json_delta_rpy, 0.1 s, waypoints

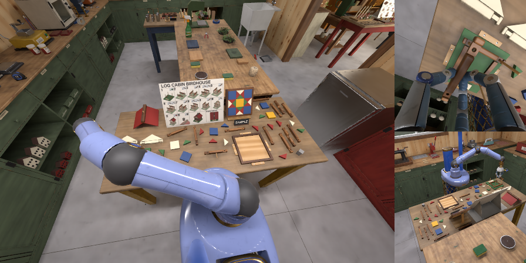R 363 519 122, 1 3 -100, -5 -100 -3, 9, tips 0 -17 145, 6 8 142, -3 9 141. Base. Head -8 55. Camera 12 142 767, 57 -8 -82, -14 -99 0

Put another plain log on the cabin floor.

{"arm": {"position": {"x": -0.1, "y": -0.7, "z": -9.3}, "rotation": {"roll": 0.2, "pitch": -0.1, "yaw": -0.1}, "grip": 0.14, "thumb": {"thumb_x": 0.0, "thumb_y": 27.6, "thumb_z": -17.4}, "index": {"index_x": -23.4, "index_y": -18.5, "index_z": -22.3}, "middle": {"middle_x": 21.5, "middle_y": -19.2, "middle_z": -22.0}}, "base": {"forward": 0.3, "left": -0.2, "turn_left": 0.0}, "head": {"pan": -0.8, "tilt": -0.7}}
